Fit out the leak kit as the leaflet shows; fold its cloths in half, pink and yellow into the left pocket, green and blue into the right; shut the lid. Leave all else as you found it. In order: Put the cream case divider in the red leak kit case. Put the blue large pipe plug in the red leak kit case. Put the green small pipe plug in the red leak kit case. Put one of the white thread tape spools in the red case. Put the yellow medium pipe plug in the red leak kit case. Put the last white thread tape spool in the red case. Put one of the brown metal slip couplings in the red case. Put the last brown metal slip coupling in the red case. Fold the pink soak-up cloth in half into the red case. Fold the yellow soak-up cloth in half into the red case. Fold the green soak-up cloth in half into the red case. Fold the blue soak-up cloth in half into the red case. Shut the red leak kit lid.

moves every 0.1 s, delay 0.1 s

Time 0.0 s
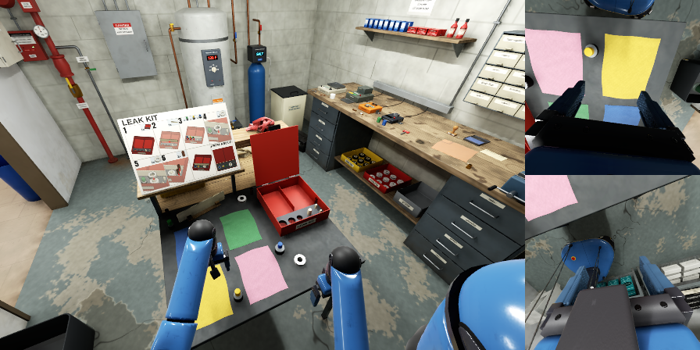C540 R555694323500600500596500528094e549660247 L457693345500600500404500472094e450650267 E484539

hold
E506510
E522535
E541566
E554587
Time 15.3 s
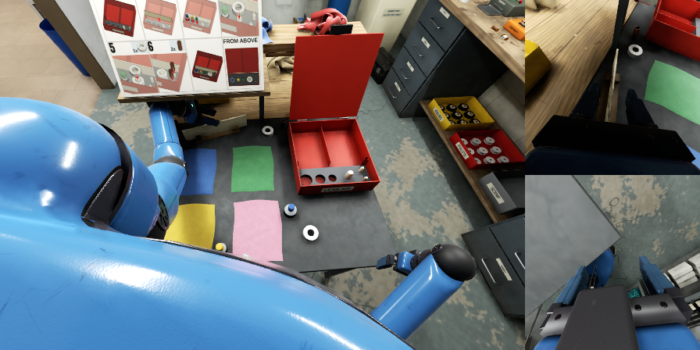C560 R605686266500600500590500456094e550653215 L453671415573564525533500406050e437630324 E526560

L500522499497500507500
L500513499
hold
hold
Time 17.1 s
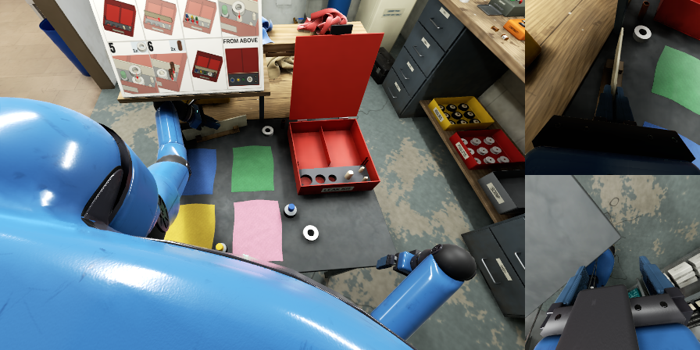C560 R605686266500600500590500456094e550653215 L453679414567571523533500405008e439630325 E526560

L501485501
L500491501
L500497500
hold
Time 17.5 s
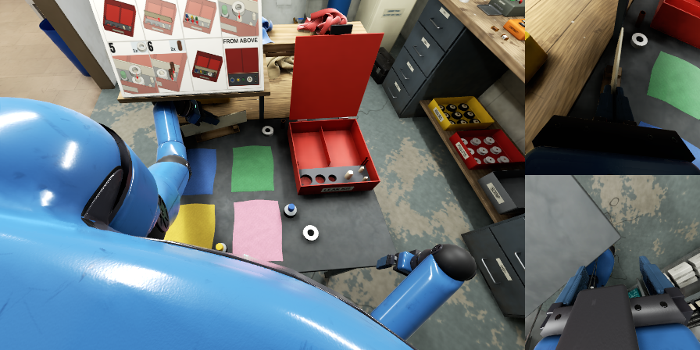C560 R605686266500600500590500456094e550653215 L453673414567571523533500405008e439630325 E526560

hold
L501499491
L503499481
L506500472
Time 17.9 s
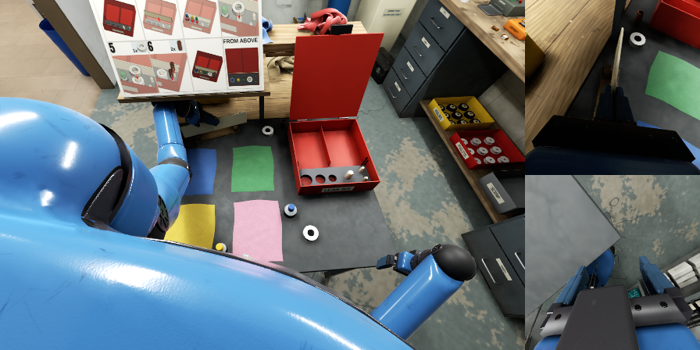C561 R605686266500600500590500456094e550653214 L453673412567571523533500406008e439631323 E526560

L509500466
L511500463500500500500
L512500463
L513499464500501499500
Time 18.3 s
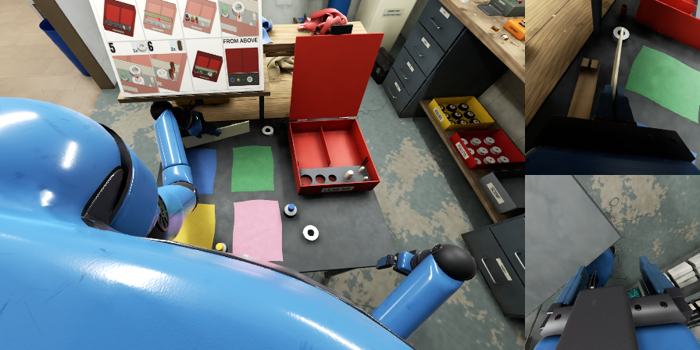C560 R605686266500600500590500456094e550653215 L457673397566571524533500406008e443641310 E526560

L515498464500503499500
L517496465500504500500
L520494466500505500500
L523492468499505499500
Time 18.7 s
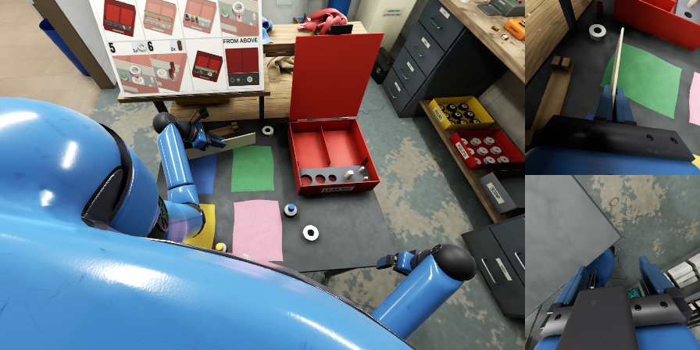C560 R605686266500600500590500456094e550653215 L464672381567571521530501404008e448648296 E526560

L525490471499505499500
L528488476500505500500
L529486481500505500500
L530482484500504499500
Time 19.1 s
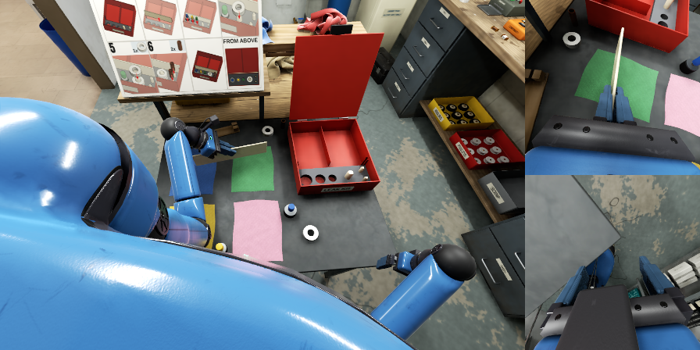C560 R605686266500600500590500456094e550653215 L476668369568571516523500403008e453651287 E526560

L530480486500504499500
L531482488500505500500
L533485490500504500500
L535491493500503499500
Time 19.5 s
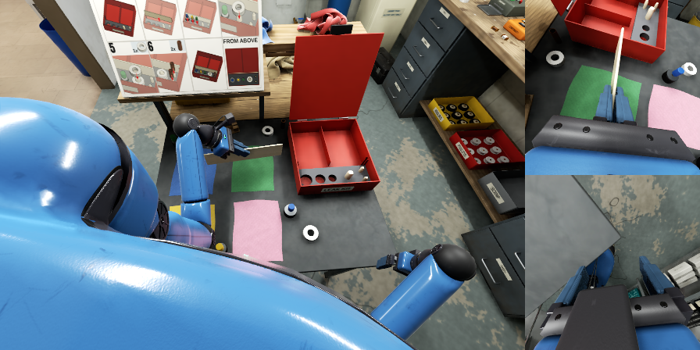C560 R605686266500600500590500456094e550653215 L490660363569571512516500401008e456652284 E526560

L537497495500503499500
L537499497
L536499498500501500500
L537499497500501500500
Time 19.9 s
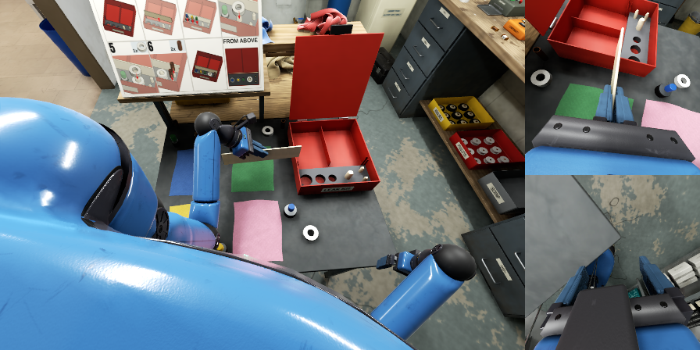C560 R605686266500600500590500456094e550653215 L506658361570571509513500401008e459652284 E526560

L538499497
L538500498500501499500
L537500499
L538500499500501500500
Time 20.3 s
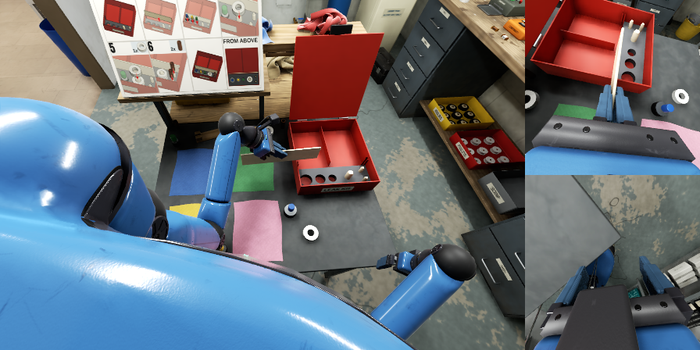C560 R605686266500600500590500456094e550653215 L523659360570571508511500401008e463651285 E526560

L539499499
L539500500500501500500
L538500500
L538500500500501499500
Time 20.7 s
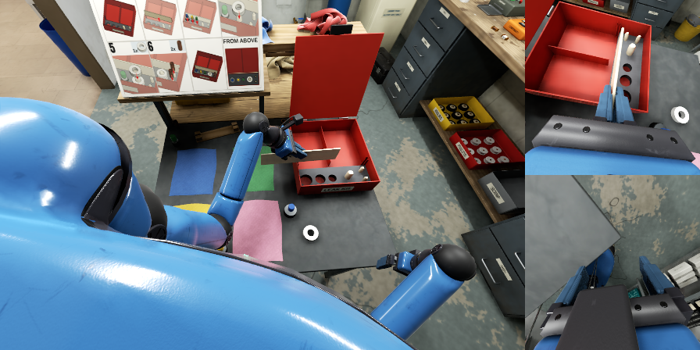C560 R605686266500600500590500456094e550653215 L540659360570571507510500400008e468650289 E526560

L538501501501501499500
L538501501
L538501502500501500500
L538500502
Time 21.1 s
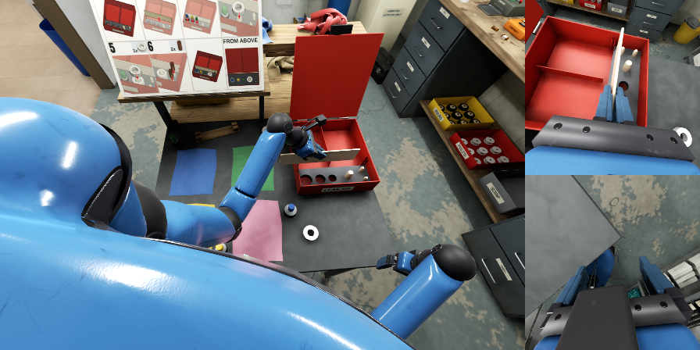C560 R605686266500600500590500456094e550653215 L557659360570571506508500400008e475648293 E526560

L537501502500501500500
L529500502
L519499502
L509499502
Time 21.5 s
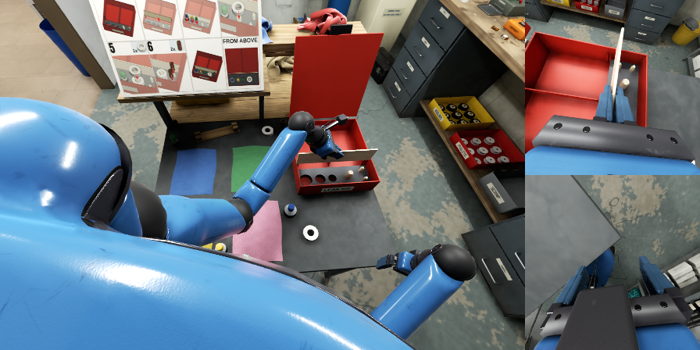C560 R605686266500600500590500456094e549653214 L572660361570571505507500400008e483644298 E526560

hold
hold
hold
hold
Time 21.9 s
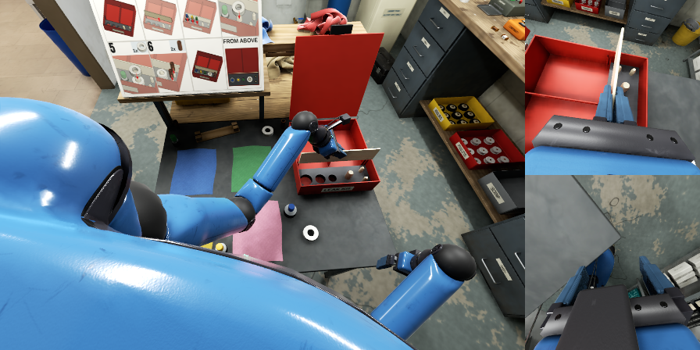C560 R605686266500600500590500456094e550653215 L573660361570571505507500400008e484643299 E526560

L499500502
L499500505500501501500
L498499506500501502500
L498500506500500502500
L499500506500500502500
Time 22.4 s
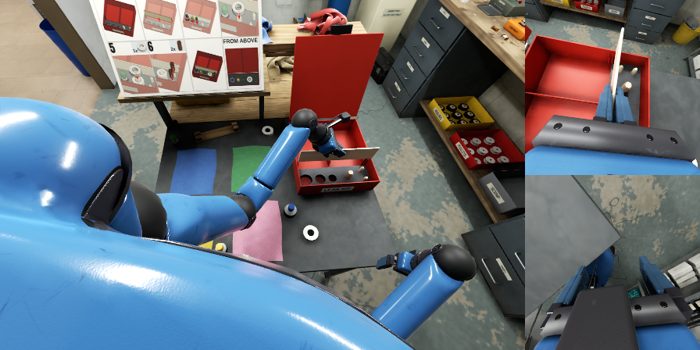C560 R605686266500600500590500456094e550653215 L573660363569572504506500400008e485642301 E526560

L500500505500500502500
L499500505500500502500
L499501504
L500503503
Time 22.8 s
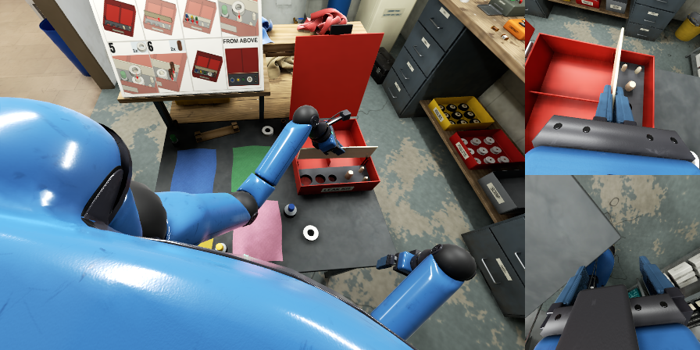C560 R605686266500600500590500456094e550653215 L572660365567574504506500400008e486641303 E526560

L500505501
L500504500
L500504500
L502502500
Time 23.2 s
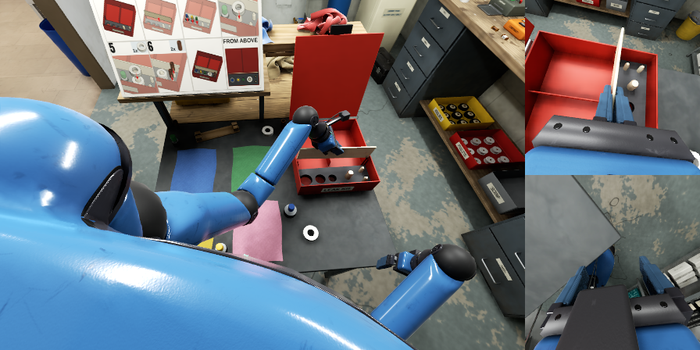C560 R605686266500600500590500456094e550653215 L572662366567574504506500400008e486641303 E526560

L503501500
L502501500500500499500
L500502500500500498500
L499503500500500497500
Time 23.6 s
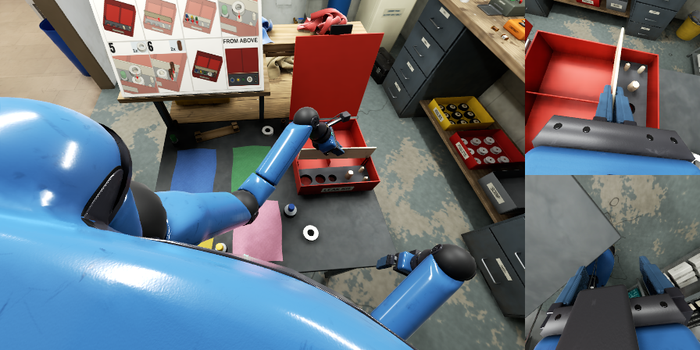C560 R605686266500600500590500456094e550653215 L573663366567574504506500400008e486641303 E526560

L499504499500500497500
L499504499
L499505499500500499500
L499505500
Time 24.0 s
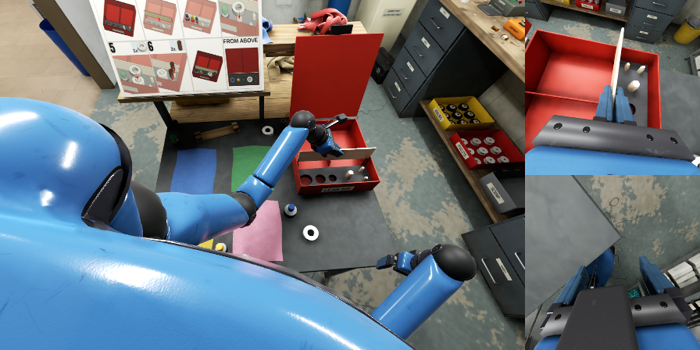C560 R605686266500600500590500456094e550653215 L573665366570571504506500400008e485642302 E526560

L499505500
L499506500
L499507500
L499498500
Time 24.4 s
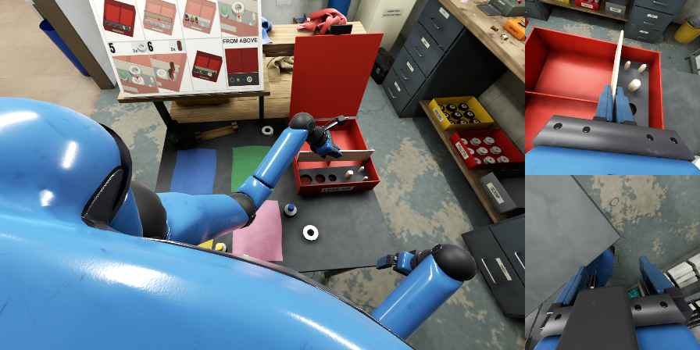C560 R605686266500600500590500456094e549653215 L573667366570571504506500400008e484642302 E526560

L498496500
hold
hold
hold
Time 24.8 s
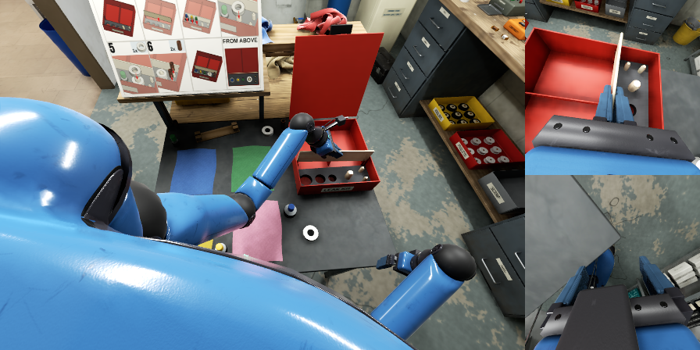C560 R605686266500600500590500456094e550653215 L573667366571570504506500400008e484642301 E526560

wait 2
L498500500500499500500
L498500499
L498500499501499499500
L498501499501499499500
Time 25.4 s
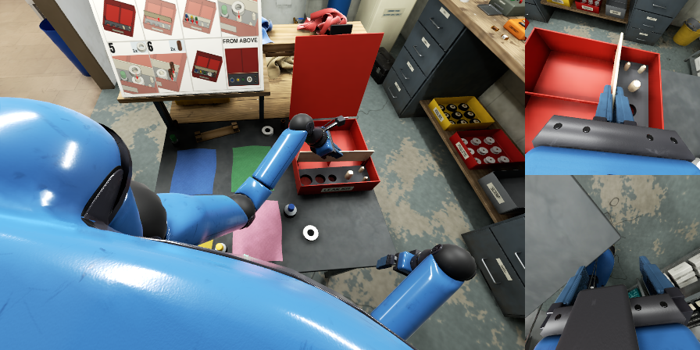C560 R605686266500600500590500456094e549653215 L573667366571570505507500400008e484643301 E526560

L497503499500499498500
L497505499500499497500
L499500500500500500500
L499498500500500500500
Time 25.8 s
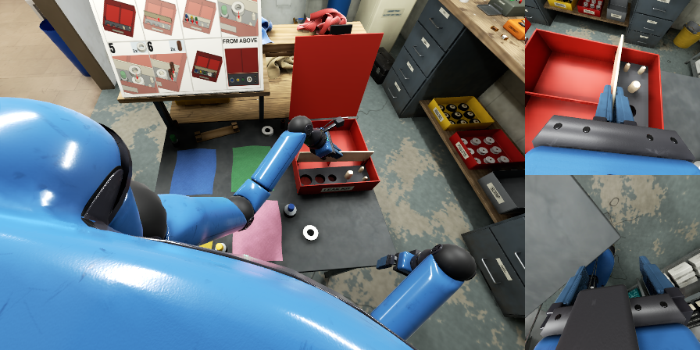C560 R605686266500600500590500456094e549653215 L573667366573568506508501400008e483643300 E526560

hold
L498499500
hold
hold
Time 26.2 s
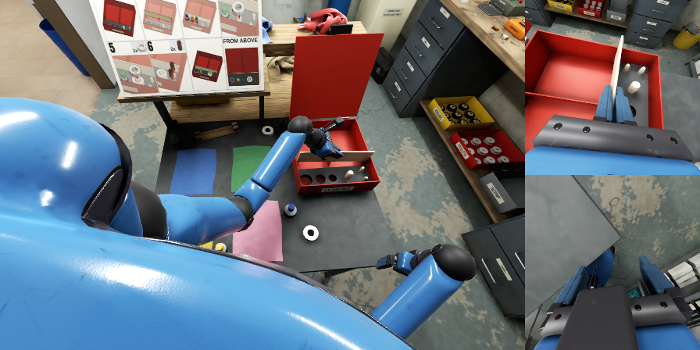C561 R605686266500600500590500456094e550653214 L573667365573568506508501400008e483643299 E526560

hold
L498498500499500499500
L498496500500500498500
L498495500500500497500
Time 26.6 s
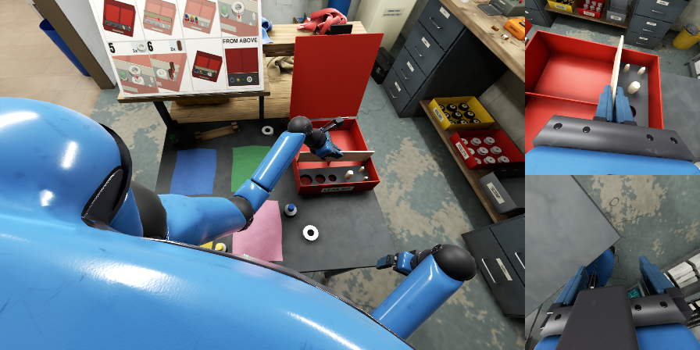C560 R605686266500600500590500456094e549653215 L573666366574567506508500400008e482644299 E526560

L498495500500500497500
L499495500500500497500
L499496500501500497500
L499497500
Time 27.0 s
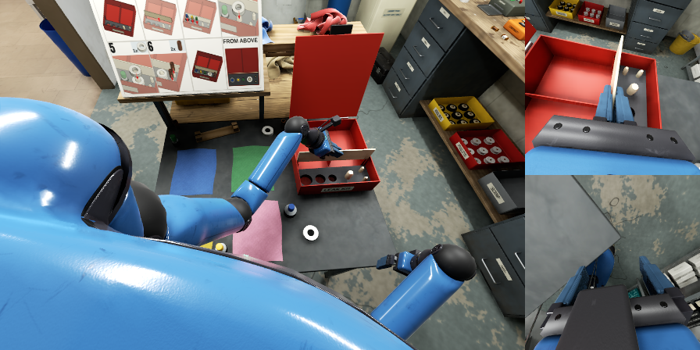C560 R605686266500600500590500456094e550653215 L573665366577563506508500400008e481644299 E526560

hold
hold
hold
L500499500499500500500
L500499499498500499500
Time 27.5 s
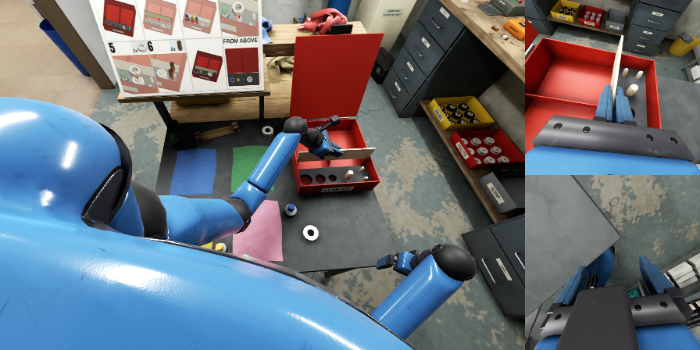C560 R605686266500600500590500456094e550653215 L573664366578562506508500400008e481644298 E526560

L500500499498500499500
L500502499
L500503500
L500504500500500499500
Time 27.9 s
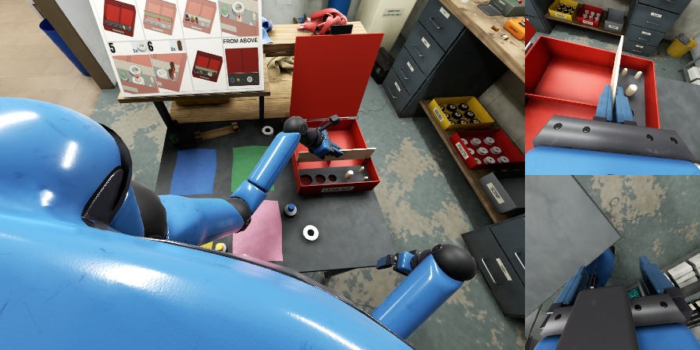C560 R605686266500600500590500456094e550653215 L573664365578562505508498400008e481644299 E526560

L500498500500500499500
hold
hold
hold
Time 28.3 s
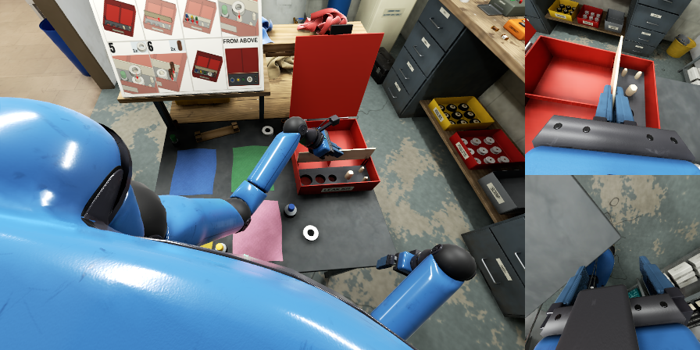C560 R605686266500600500590500456094e550653215 L573664365579562505508498400008e481644299 E526560

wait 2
L500499500
L500498499
hold
L501499499500499500500
L501500499
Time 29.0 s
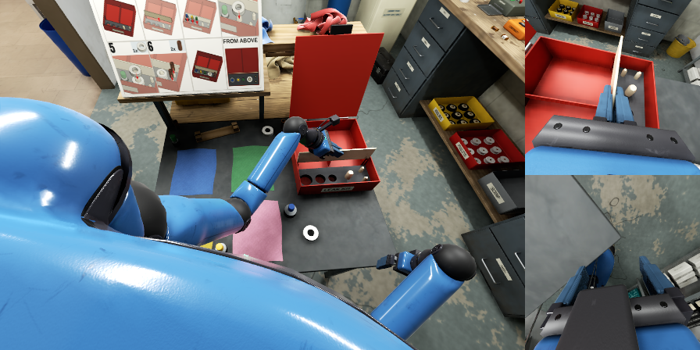C560 R605686266500600500590500456094e550653215 L573664365579562505508498400008e481644299 E526560

L500501499
L500502500
L500503500
L500503500
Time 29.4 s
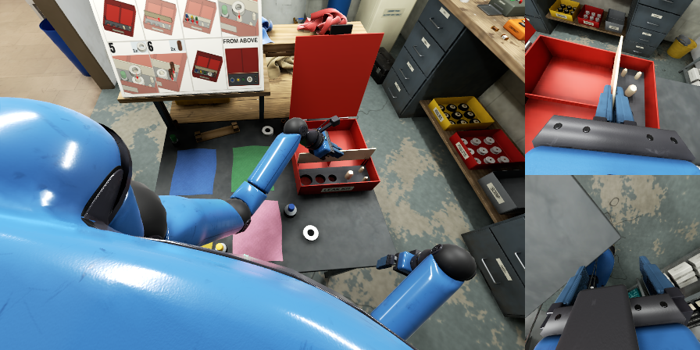C560 R605686266500600500590500456094e550653215 L573665365579562506509498400008e481645298 E526560

L500503499
L500502499
L500503500
L500503500
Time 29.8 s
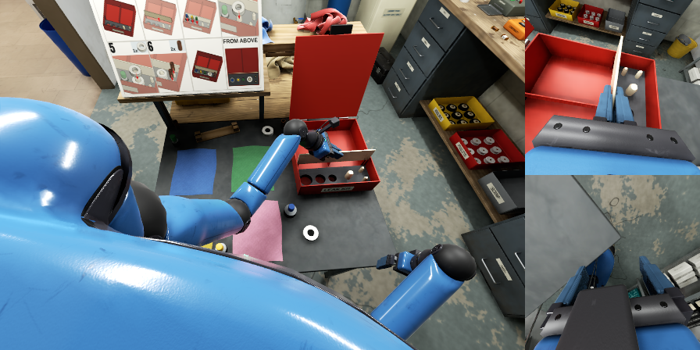C560 R605686266500600500590500456094e550653215 L573666365579562506509498400008e481645298 E526560

L500504499
L500504499
L500505500
L500505500
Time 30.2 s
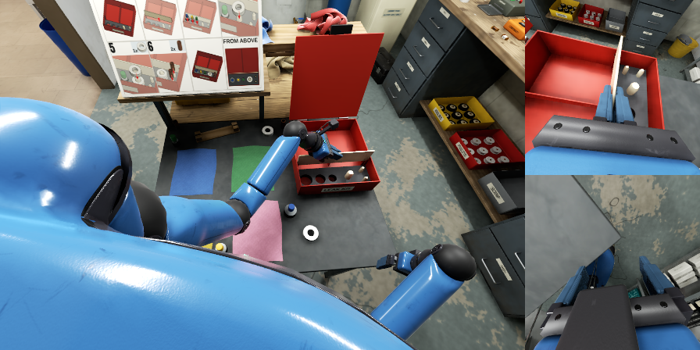C560 R605686266500600500590500456094e550653214 L573668365579561506509498400008e481645298 E526560

L500505500
L500505499
hold
hold
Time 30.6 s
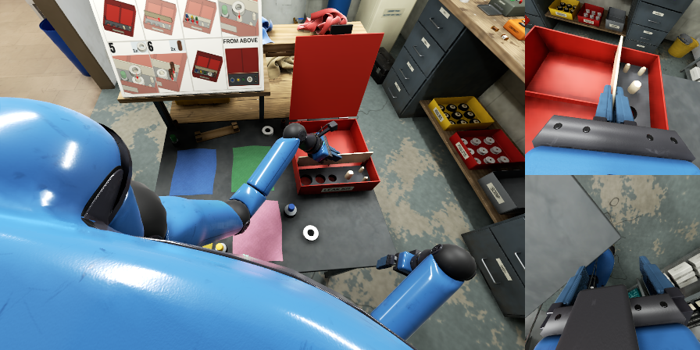C560 R605686266500600500590500456094e550653215 L573670365579561506509498400008e480645297 E526560

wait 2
L500501500
L499503500
L499504500
L500505500
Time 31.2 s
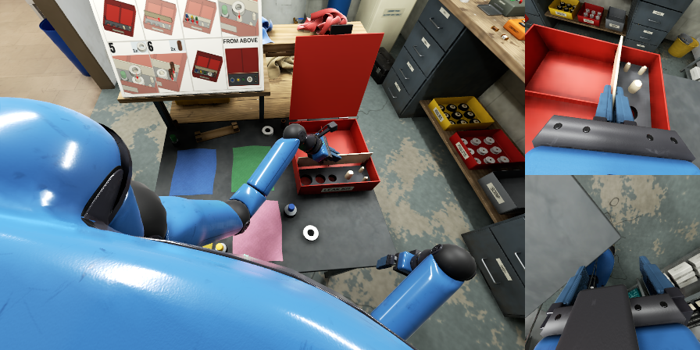C560 R605686266500600500590500456094e550653215 L573671365579562506509498400008e480645297 E526560

L500506499
L500505499
L499505499
L499505500
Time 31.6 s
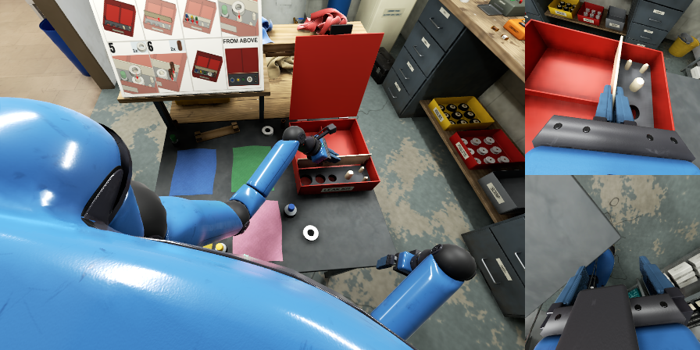C561 R605686266500600500590500456094e550653214 L573674365579561506509498400008e480645297 E526560

L500505499
L500505499
L500506499
L500506499
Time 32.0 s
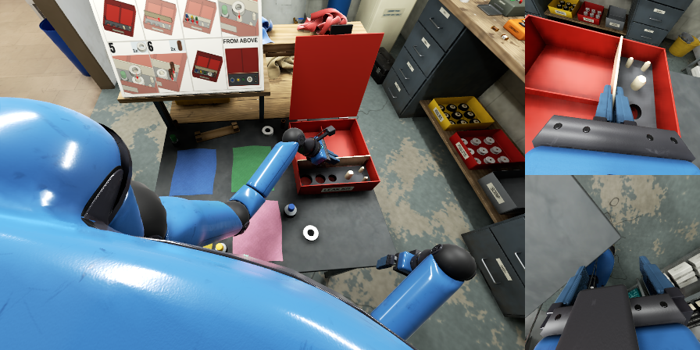C560 R605686266500600500590500456094e550653215 L573676365579561506509498400008e480645297 E526560

L500505499
L500504500
hold
L500501500500500499500
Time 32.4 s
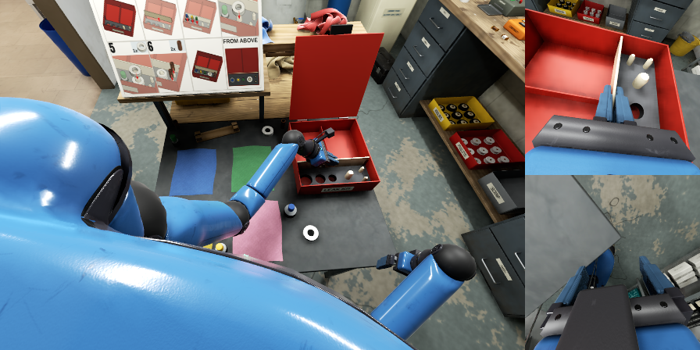C560 R605686266500600500590500456094e550653215 L573679365578562506509498400008e480645297 E526560

hold
hold
L500500500500500500500
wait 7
L500500500500500500518
hold
hold
hold
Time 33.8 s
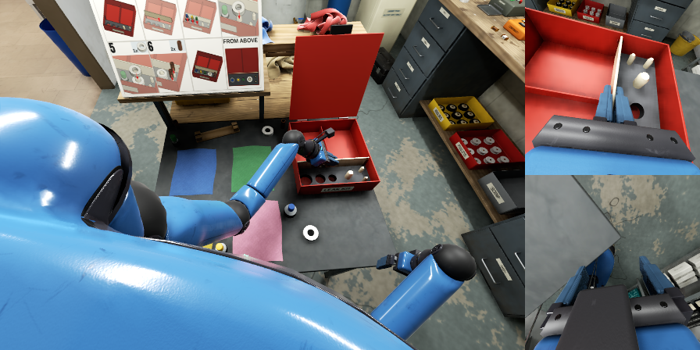C560 R605686266500600500590500456094e550653215 L573679365578562506509498400012e480645297 E526560

hold
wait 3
R500499500 L500499500
R500494500e500494500 L500494500e500494500
R500486500e500486500 L500485500e500486500
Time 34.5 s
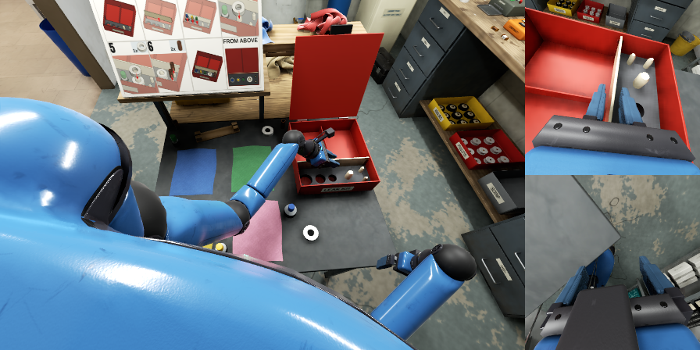C560 R605686266500600500590500456094e550653215 L573679365578562506509498400026e480645297 E526560

R500479500e500480500 L500478500e500480500
R500475500e501479501 L500475499e500479500
R500475500e501479501 L500475500e500479500
R500479500e500480500 L500479500e500480500
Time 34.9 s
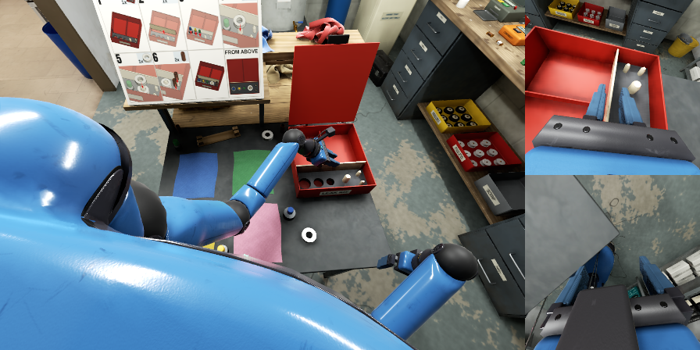C560 R605685266500600500590500456094e550654215 L573677365578562506509498400026e480646297 E526560

R500486500e498480498 L500486500e500480500
hold
hold
hold
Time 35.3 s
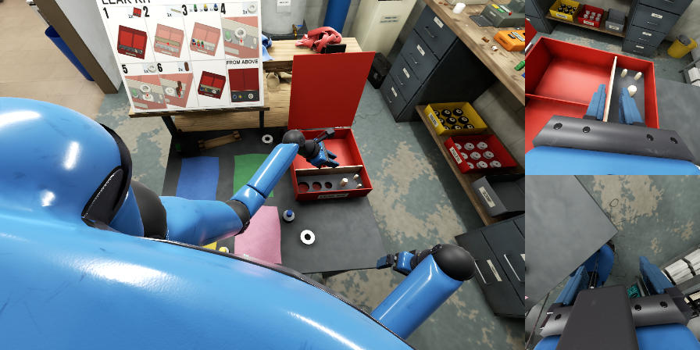C560 R605687266500600500590500456094e550653215 L573679365578562506509498400026e480645297 E526560

R500498500 L500498500
hold
R498500501 L497499500
R493501505501502501500 L487498498500498501500
